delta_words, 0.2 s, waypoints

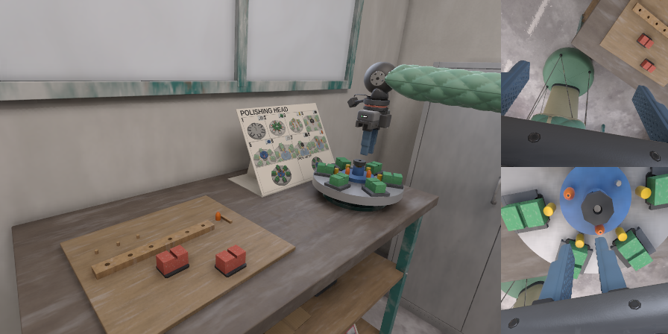R 363 227 831, -1 100 0, 74 0 67, 24. L -282 -130 250, 0 100 0, 46 0 89, 110. Camera 401, 1 33 94, 100 -4 0

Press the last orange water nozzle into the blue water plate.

R left 100 down 10 near 40 ccw 18 open 4 L away 1 tipaway 0
